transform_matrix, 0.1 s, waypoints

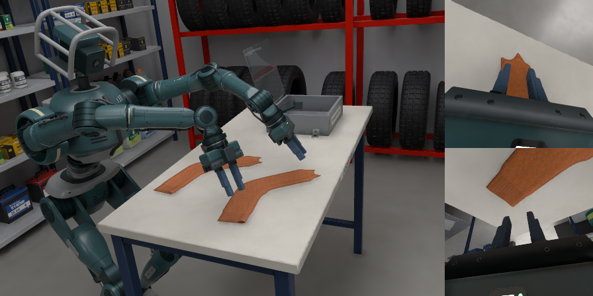R 664 -51 886, 43 -9 -90, 23 97 1, 30. L 720 241 881, 52 20 -83, 34 -94 -1, 30. Base. Camera 1259 -849 1410, -57 73 -37, 81 58 -11
right matrix: -0.875 0.228 0.427 0.664 0.207 0.974 -0.095 -0.051 -0.437 0.006 -0.899 0.886; gripper: 0.030
left matrix: 0.782 0.345 0.518 0.720 0.284 -0.939 0.196 0.241 0.554 -0.006 -0.832 0.881; gripper: 0.030
base: 0.000 0.000 0.000

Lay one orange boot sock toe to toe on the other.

right matrix: -0.875 0.228 0.428 0.666 0.207 0.974 -0.095 -0.053 -0.438 0.006 -0.899 0.872
left matrix: 0.782 0.345 0.519 0.722 0.284 -0.939 0.195 0.241 0.555 -0.005 -0.832 0.866
base: 0.001 0.000 0.000
